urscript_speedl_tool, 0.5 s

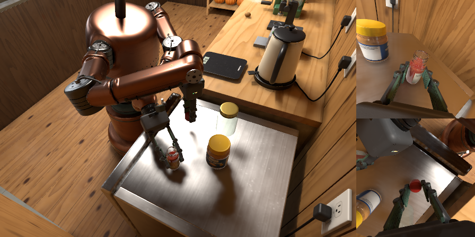R 16 636 575, 0 100 0, -36 0 93, 38. L -49 661 384, 42 42 -80, -89 0 -46, 41. Camera 704, -4 76 65, 100 5 0

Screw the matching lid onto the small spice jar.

speedl(in_tool([0.135, -0.162, -0.124, 0.00, 0.00, -1.08]), a=5) # right
rq_move(209) # right
speedl(in_tool([0.000, 0.000, 0.000, 0.00, 0.00, 0.00]), a=5) # left
rq_move(201) # left
